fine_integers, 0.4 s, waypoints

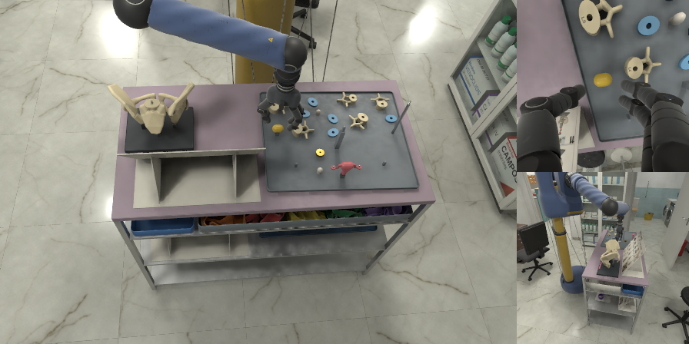R 451 -488 968, 0 0 -100, 78 62 0, 58, tips 0 -41 177, 15 39 178, -15 39 178. Base. Camera 1033 -1204 2159, -34 38 -86, 66 75 6
45114,-48846,96756,13665,28255,-13,5779,0,-4101,17658,1517,3925,17800,-1517,3932,17818,0,0,0

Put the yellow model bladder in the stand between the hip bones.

44943,-48882,92253,13662,28243,-7,5786,0,-4114,17657,1517,3917,17794,-1517,3939,17812,2,-6,-4
